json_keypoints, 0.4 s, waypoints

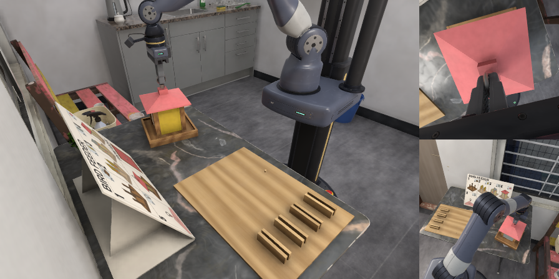R 478 -315 218, 0 0 -100, -30 -95 0, 6. Base. Camera 925 450 545, -54 -62 -57, -74 68 -4
{"arm": {"points": [478.2, -314.6, 338.0, 482.2, -302.9, 217.9, 474.4, -327.2, 218.0]}, "base": [0.0, 0.0, 0.000]}

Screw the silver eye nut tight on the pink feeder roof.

{"arm": {"points": [477.9, -314.8, 336.5, 482.5, -306.2, 216.4, 473.5, -324.1, 216.5]}}
